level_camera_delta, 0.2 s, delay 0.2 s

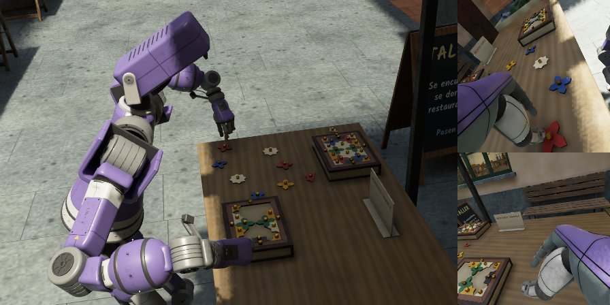R -59 923 1070, -2 70 71, 100 0 2, 15, tips 15 26 124, 15 68 125, 6 44 74, -10 40 66. L -112 1070 1919, 1 100 0, -48 1 88, 13, tips 15 -27 124, 15 -66 126, 7 -44 74, -10 -40 66. Base. Camera 1135, -4 51 86, 100 9 0

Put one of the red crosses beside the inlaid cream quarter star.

R500500500500500500499t500500500i500500500m500500500r500500500 L498510509501500500501t500500500i499499500m500500500r500500500 B500500500
